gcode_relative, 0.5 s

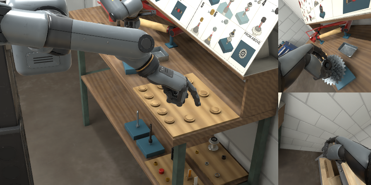R 378 -388 363, 9 -3 -100, 94 -34 9, 0, tips 35 77 95, 30 110 121, 6 40 65, -13 38 60. L 445 428 163, 0 0 -100, -14 -99 0, 44, tips 17 -17 123, 26 -78 125, 6 -77 125, -13 -40 67. Base. Camera 53 -1368 1094, 19 81 -56, 97 -22 0

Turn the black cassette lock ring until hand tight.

T2 G91 G1 X0.6 Y0.2 Z-0.1 A0.0 B0.0 C0.0 S31.3
T2 M100 (thumb) 0.0 -4.5 0.6
T2 M100 (index) -0.4 6.9 -0.2
T2 M100 (middle) 0.0 7.0 -0.2
T2 M100 (ring) 0.0 -0.3 -0.6
